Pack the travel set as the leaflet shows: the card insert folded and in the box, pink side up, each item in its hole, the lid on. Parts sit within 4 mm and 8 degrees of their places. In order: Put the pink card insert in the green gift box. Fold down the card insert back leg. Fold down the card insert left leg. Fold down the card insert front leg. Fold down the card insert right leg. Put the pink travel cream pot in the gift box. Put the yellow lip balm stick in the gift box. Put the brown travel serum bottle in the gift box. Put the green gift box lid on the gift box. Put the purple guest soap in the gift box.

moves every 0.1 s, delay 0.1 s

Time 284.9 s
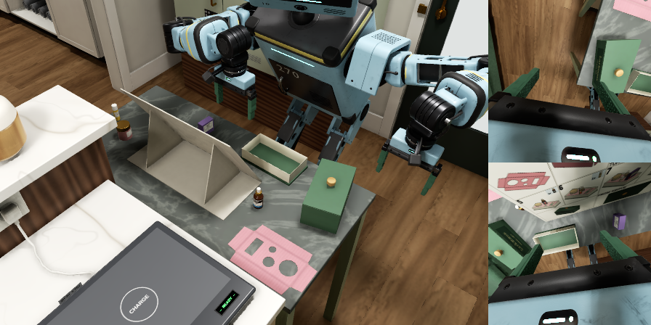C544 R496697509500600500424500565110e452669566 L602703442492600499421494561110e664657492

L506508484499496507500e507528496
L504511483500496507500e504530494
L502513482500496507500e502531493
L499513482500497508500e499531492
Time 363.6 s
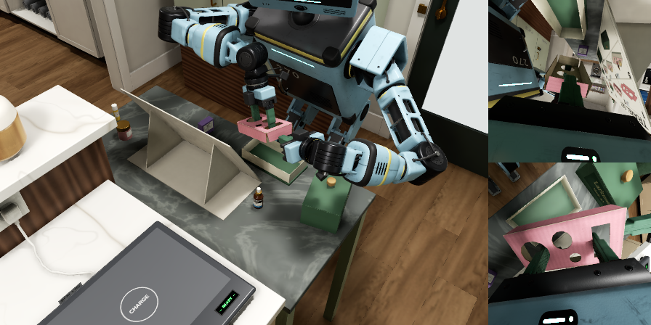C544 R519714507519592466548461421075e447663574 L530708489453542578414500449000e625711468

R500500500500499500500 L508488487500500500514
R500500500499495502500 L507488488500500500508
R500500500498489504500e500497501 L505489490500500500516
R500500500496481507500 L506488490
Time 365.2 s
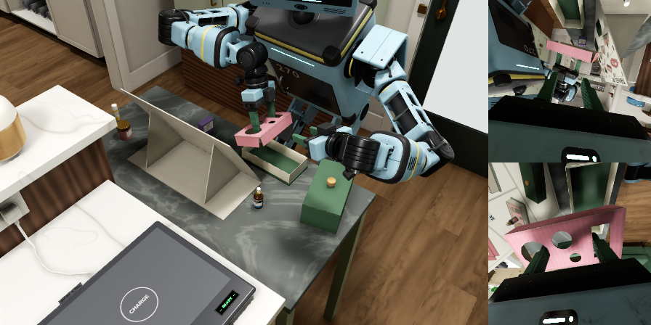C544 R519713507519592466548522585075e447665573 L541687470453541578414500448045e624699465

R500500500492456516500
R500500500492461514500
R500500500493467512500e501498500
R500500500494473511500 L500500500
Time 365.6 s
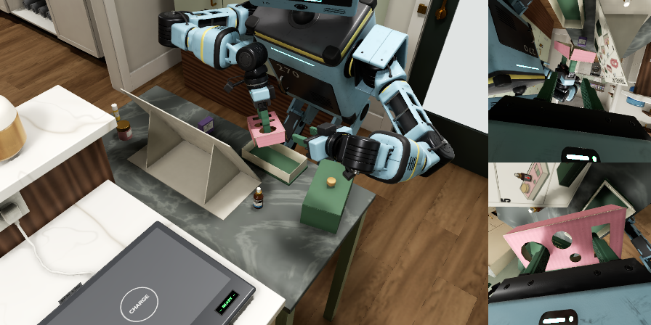C544 R519714507519592466483537591075e447667573 L541687470453542578414500448045e624699465

R500500500496478509500
R501502501499485505500
R502504502501493503500
R503506503503495503500
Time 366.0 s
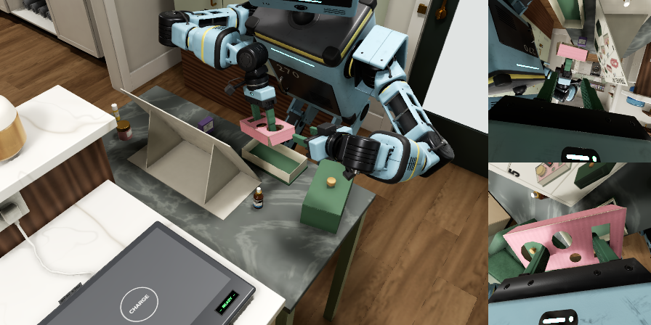C544 R519714508519593467454538580075e447666573 L541687470453542578414500448045e624700465

R504508504505494504500
R505511505506492505500
R506512506507491506500
R506512507508491506500
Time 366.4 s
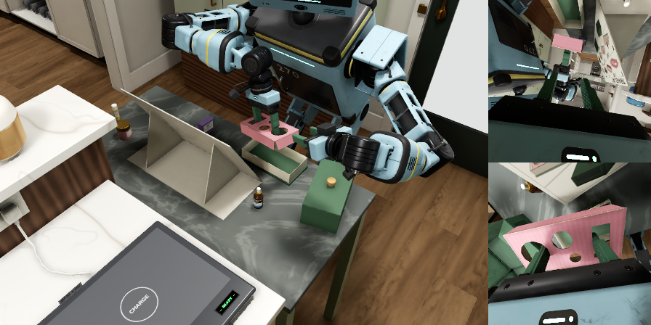C544 R521718510516596476443528577075e450667569 L541687470453542578414500448045e624700465

R506512507508490506500
R506512507507490506500
R506512506507491506500
R506513505507491505500
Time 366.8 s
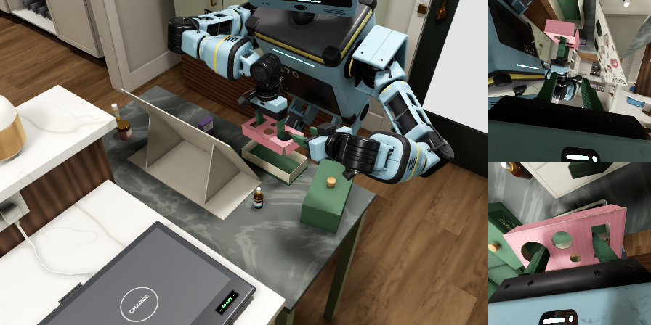C544 R524724513508599491429512570075e457668563 L541687470453542578414500448045e624700465

R505515505506492505500
R503518504504494504500
R502521503503496502500
R501521501502498501500
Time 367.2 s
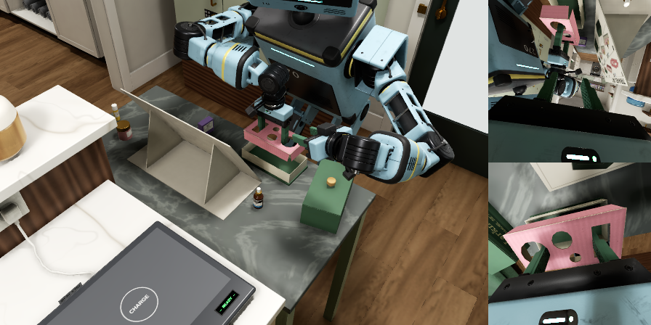C544 R525731514503600498423504563075e460670560 L541687470453542578414500448045e624700465

R501518500
R500515500
R500510500
R500505500
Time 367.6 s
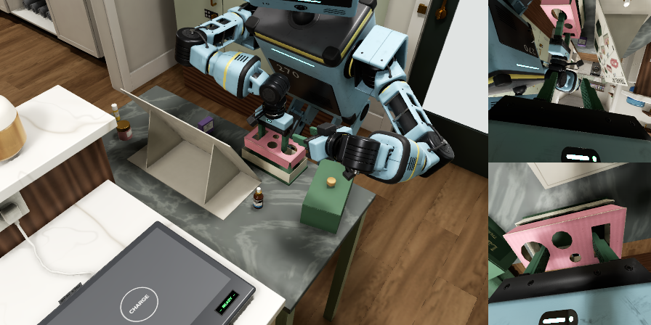C544 R526738515502600499422502562075e461674558 L541687470453542578414500448045e624700465

hold
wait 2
R500501500
R500502500
R500503499e500499500
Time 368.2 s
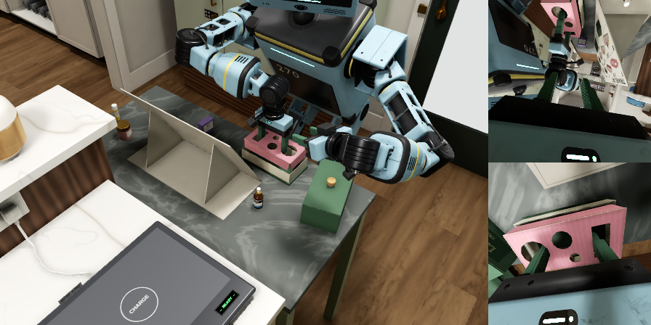C544 R526739515502600499422502563075e461675558 L541687470453542578414500448045e624700465

R500503499499500500500
R500503500
R500503500
R500503500
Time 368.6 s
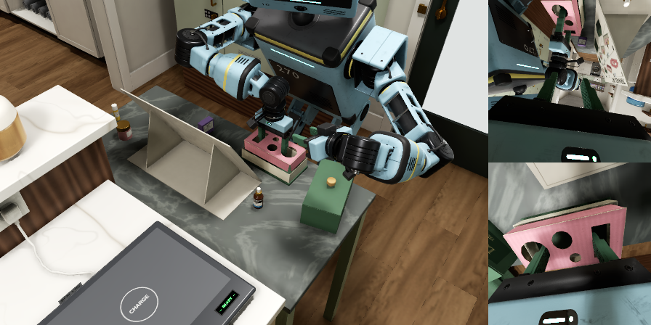C544 R526740514502600498422503562075e461675558 L541687470453542578414500448045e624700464

R501503500
R501503500
R500503500
R500502500
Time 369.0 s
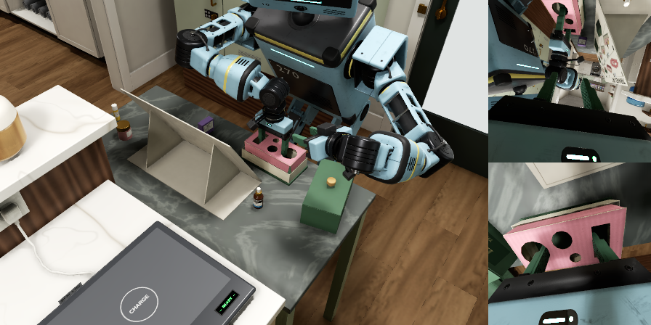C544 R526742514502600498422503563075e461676558 L541687470453542578414500448045e624700464

R500502500
hold
hold
hold
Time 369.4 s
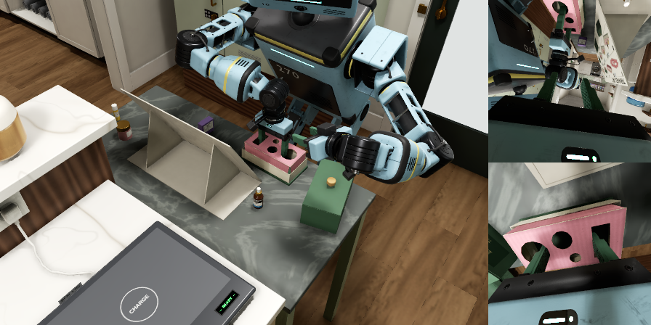C544 R526742514503600498422503563075e461676558 L541687470453542578414500448045e624700464

R500502500
R500505500
R500507500
R500507500
R500508500
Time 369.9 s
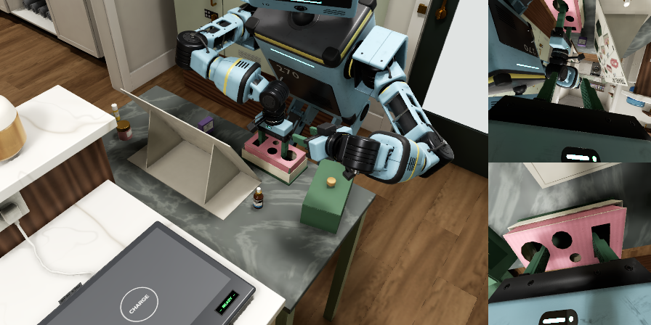C544 R526744514502600498422503563075e461677558 L541687470453542578414500448045e624700464

R500509500
R500509500
R500508500
R500507500
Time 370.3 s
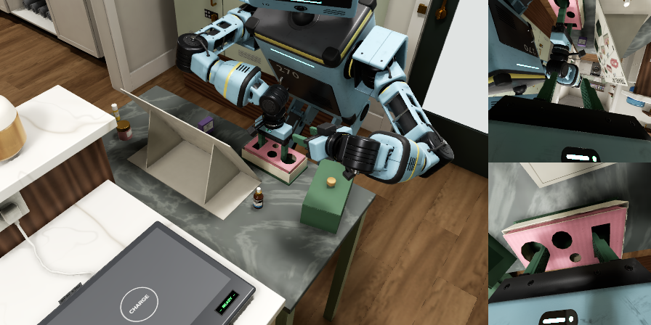C544 R526748514502600498422503563075e461679557 L541687470453542578414500448045e624700464

R500505500
R500504500
R500504500
R500503500
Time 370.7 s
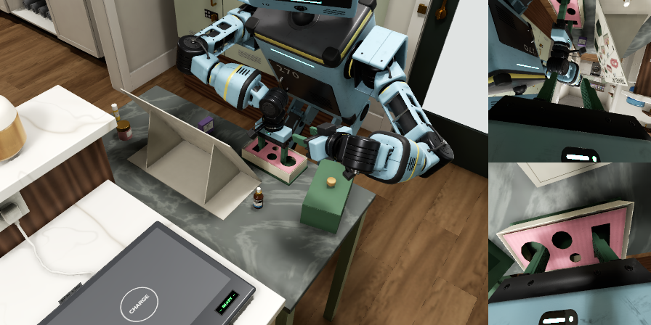C544 R526750514502600498422503563075e461681557 L541687470453542578414500448045e624700464

R500502500
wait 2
R500501500500500500514
R500500500500500500513
hold
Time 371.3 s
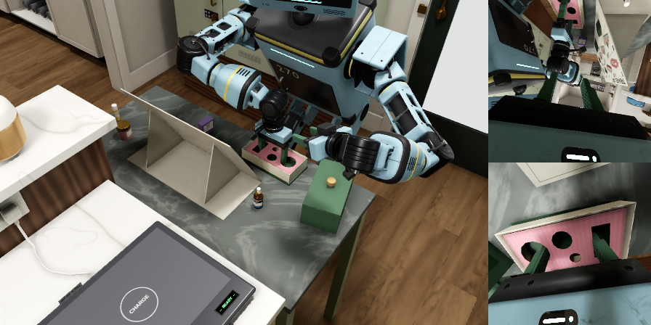C544 R526751514502600498422503563086e462681557 L541687470453542578414500448045e624700464

R500498500
R500495500
R500492500
R500488501
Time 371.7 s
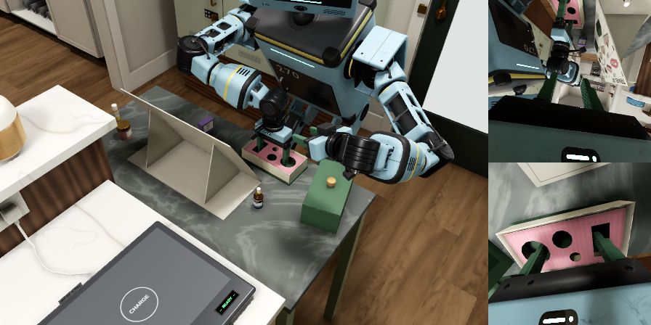C544 R526750514502600498422503563088e461680557 L541687470453542578414500448045e624700464

R500486501
R500491500
hold
hold
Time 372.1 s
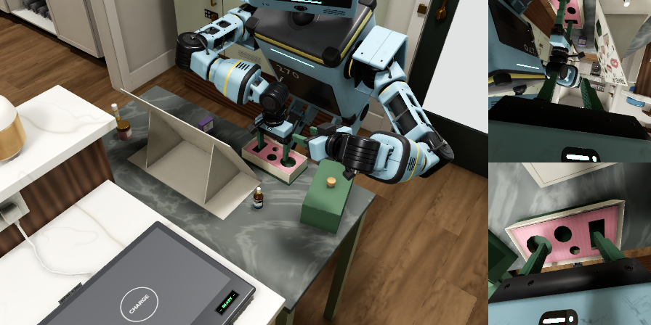C544 R526745515502600498422503563088e461678558 L541687470453542578414500448045e624700464

hold
R499493501501500500500
R497486502501500501500
R493483504
